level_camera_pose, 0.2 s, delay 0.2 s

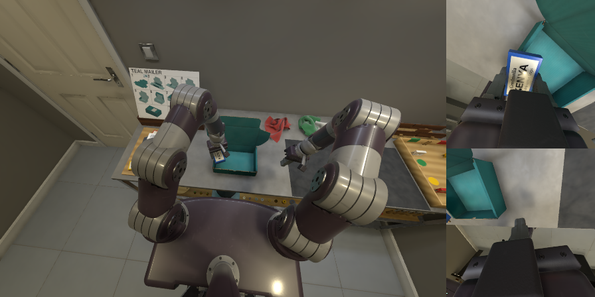R 306 707 353, -31 95 3, 95 31 -10, 0. L -30 739 423, 0 100 0, 94 0 33, 56. Base. Head 6 58. Camera 862, 0 85 53, 100 0 0
R577677338469595503595531490000 L492685356500600500594500533056 B500500500 E500500

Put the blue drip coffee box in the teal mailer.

L516686358500600500600500502046
